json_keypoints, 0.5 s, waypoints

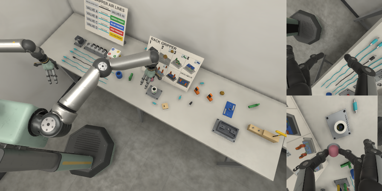R 560 -618 133, 1 0 -100, -81 58 0, 22, tips 0 -22 145, 23 82 144, 0 17 146, -23 82 144. L 510 124 129, -2 1 -100, 97 24 -1, 54, tips 0 36 145, 23 -102 129, 0 -35 146, -23 -102 129. Base. Camera -6 -694 1178, 37 10 -92, 17 -98 -4
{"right": {"points": [558.9, -617.8, 253.1, 576.5, -630.0, 133.2, 542.6, -605.7, 133.0], "thumb": [0.0, -22.2, 144.7], "index": [23.0, 82.2, 143.7], "middle": [0.0, 17.2, 146.3], "ring": [-23.0, 82.2, 143.7]}, "left": {"points": [511.6, 122.6, 248.8, 545.4, 132.6, 128.3, 473.9, 114.7, 129.3], "thumb": [0.0, 36.4, 144.5], "index": [23.0, -102.3, 129.3], "middle": [0.0, -35.0, 146.4], "ring": [-23.0, -102.3, 129.3]}, "base": [0.0, 0.0, 0.000]}

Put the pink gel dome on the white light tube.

{"right": {"points": [510.0, -653.8, 234.4, 522.8, -659.9, 114.5, 498.1, -647.6, 114.4], "thumb": [0.0, -13.0, 141.8], "index": [23.0, 81.8, 143.9], "middle": [0.0, 5.0, 141.5], "ring": [-23.0, 81.8, 143.9]}, "left": {"points": [511.3, 123.3, 248.9, 545.5, 133.4, 128.4, 473.2, 115.3, 129.4], "thumb": [0.0, 37.5, 144.5], "index": [23.0, -102.5, 129.7], "middle": [0.0, -35.6, 146.4], "ring": [-23.0, -102.4, 129.7]}, "base": [-0.4, 0.6, 0.001]}
